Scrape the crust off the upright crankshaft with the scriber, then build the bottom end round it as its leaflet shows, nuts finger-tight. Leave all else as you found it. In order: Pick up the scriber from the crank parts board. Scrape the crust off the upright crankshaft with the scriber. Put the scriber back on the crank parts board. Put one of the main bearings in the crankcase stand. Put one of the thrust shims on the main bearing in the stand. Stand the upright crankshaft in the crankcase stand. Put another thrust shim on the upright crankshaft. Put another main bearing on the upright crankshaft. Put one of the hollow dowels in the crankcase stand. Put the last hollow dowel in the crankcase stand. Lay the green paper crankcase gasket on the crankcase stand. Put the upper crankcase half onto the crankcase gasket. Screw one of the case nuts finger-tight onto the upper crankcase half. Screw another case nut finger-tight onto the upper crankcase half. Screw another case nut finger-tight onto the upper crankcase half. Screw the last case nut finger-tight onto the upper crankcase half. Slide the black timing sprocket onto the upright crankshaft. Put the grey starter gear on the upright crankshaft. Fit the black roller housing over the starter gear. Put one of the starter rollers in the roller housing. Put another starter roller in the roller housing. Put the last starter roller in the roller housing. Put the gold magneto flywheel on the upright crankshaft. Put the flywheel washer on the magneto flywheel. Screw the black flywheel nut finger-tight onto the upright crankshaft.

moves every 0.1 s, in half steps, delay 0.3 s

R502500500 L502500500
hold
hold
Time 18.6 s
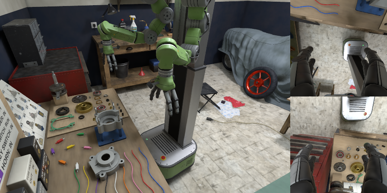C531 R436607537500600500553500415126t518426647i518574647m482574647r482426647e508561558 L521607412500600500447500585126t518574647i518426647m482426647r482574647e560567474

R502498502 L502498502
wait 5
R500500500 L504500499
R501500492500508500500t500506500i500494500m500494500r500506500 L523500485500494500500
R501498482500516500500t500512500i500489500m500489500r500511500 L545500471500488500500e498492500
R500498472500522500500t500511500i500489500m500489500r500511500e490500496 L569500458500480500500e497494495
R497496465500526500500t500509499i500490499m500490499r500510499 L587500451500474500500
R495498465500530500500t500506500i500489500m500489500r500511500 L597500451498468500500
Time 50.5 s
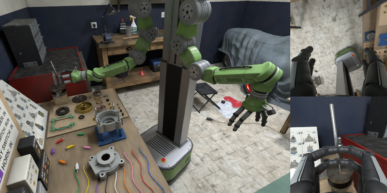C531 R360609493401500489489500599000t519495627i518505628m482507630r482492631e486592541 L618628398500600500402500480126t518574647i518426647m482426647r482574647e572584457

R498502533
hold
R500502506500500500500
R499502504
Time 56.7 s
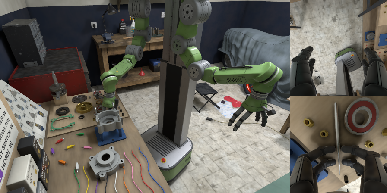C531 R445657454490599502524500597014t519485631i518515631m482515630r482485630e482580522 L618628398500600500402500480126t518574647i518426647m482426647r482574647e572584457

R499498502m500501501
R499494502
R502490501499500497500
R506488500497498490500m500499500r500501500
R509488499496496488500
R511490500497494486500
R509492499498496489500
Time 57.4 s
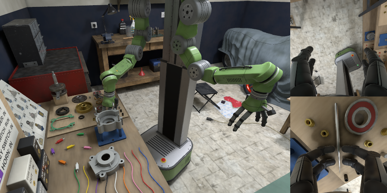C531 R445656454491600502523500597014t519485631i518515631m482516631r482484631e482579522 L618628398500600500402500480126t518574647i518426647m482426647r482574647e572584457

hold
hold
hold
R500508504
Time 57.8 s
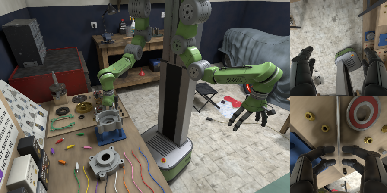C531 R447654453500600500521500598014t519485631i518515631m482515631r482485631e481579522 L618628398500600500402500480126t518574647i518426647m482426647r482574647e572584457

R500516504
R500518504
R500514504
R501508503
hold
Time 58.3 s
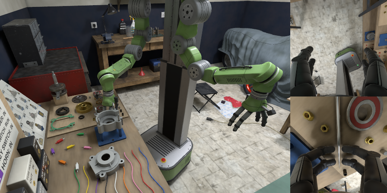C531 R447656453500600500521500598014t519485631i518515631m482515631r482485631e481579521 L618628398500600500402500480126t518574647i518426647m482426647r482574647e572584457

hold
Rt500505500i500495500m500495500r500505500
hold
Ri500495500m500495500r500505500
Rt500503500i500495500m500495500r500505500
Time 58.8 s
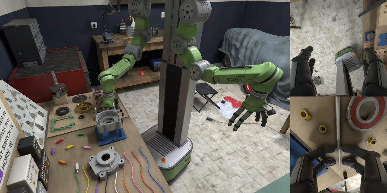C531 R448658453500600500521500598014t519485631i518515631m482515631r482485630e481579521 L618628398500600500402500480126t518574647i518426647m482426647r482574647e572584457

Rt500503500i500500501m500495500r500505500
Rt500498500i500501500m500495500r500505500
R500504504t500502498i500494497m500495497r500505497
Ri500493496
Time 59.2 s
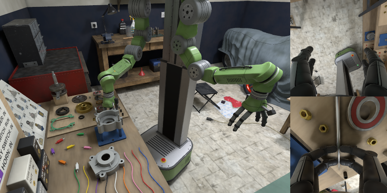C531 R448658453500600500521500598004t519490631i518510631m482509630r482491630e481579521 L618628398500600500402500480126t518574647i518426647m482426647r482574647e572584457

R499500504i500494497
R499494504
R499490504t500503498m500495497r500506497
R501486503t500504498i500494497m500494496r500506496
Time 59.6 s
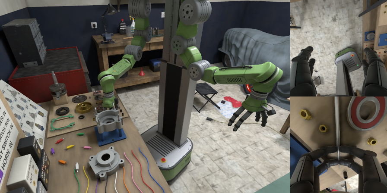C531 R448658453500600500521500598002t519491630i518509630m482507630r482493630e481580521 L618628398500600500402500480126t518574647i518426647m482426647r482574647e572584457

R501478503m500493496r500507496
R501466503t500504497i500493496m500492495r500508495
R499456502t500505497i500492495r500509494
R499450502i500491495m500491494r500510494
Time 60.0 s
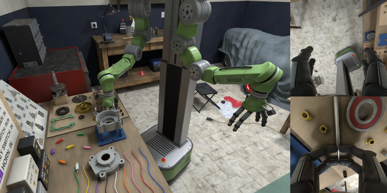C531 R447656453500600500521500598002t519491630i518508630m482507630r482493630e481579522 L618628398500600500402500480126t518574647i518426647m482426647r482574647e572584457

R499460502t500506496i500490494m500490493r500510493e500480500 Le500502500
hold
R501496503i500489493m500489492r500512492
Rt500507496i500488493m500488492r500513492
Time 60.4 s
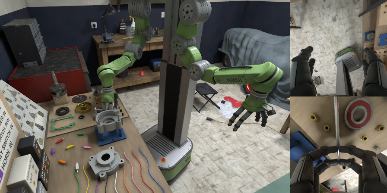C531 R448648453500600500521501598001t519491630i518508630m482507630r482493630e481577523 L618628398500600500402500480126t518574647i518426647m482426647r482574647e572584457

hold
R490498509500498500500t500508495i500487492m500486491r500514491
R472496519500496500500t500509494i500486491m500486490r500515490
R448486530502496507500
